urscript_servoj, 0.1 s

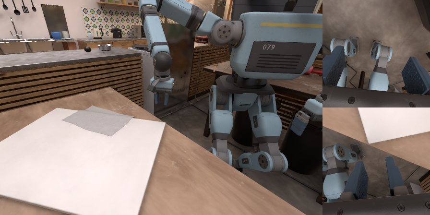R joints 9 115 -44 126 93 -49 33, 322 -568 935, 0 1 -100, -17 -99 -1, 32. L joints 72 10 -81 97 72 -97 84, 509 -51 947, 0 0 -100, 0 -100 0, 94. Torso joints 291. Camera 950 -541 1244, -88 -4 -48, -6 100 3
servoj([0.1640, 2.0027, -0.7760, 2.2061, 1.6203, -0.8536, 0.5757]) # right
rq_move(168) # right
servoj([1.2487, 0.1831, -1.4213, 1.6867, 1.2647, -1.6905, 1.4619]) # left
rq_move(0) # left
set_torso([0.291])

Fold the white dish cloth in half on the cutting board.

servoj([0.1768, 2.0033, -0.8395, 2.1054, 1.6743, -0.8209, 0.4908]) # right
